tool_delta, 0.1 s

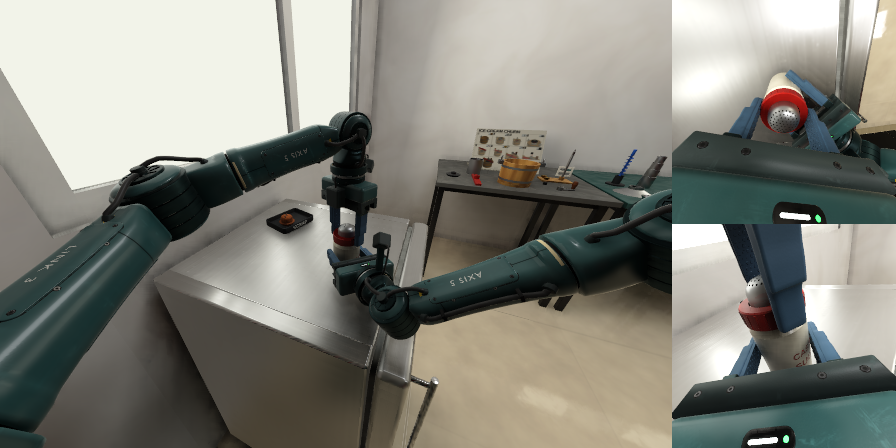R 21 305 429, -32 14 94, 95 0 33, 59. L 24 251 421, 0 100 -1, 69 -1 -72, 59. Base. Camera 1208, 0 47 88, 100 0 0

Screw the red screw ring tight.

R500500501500500500490 L500500500500500500515 B500500500
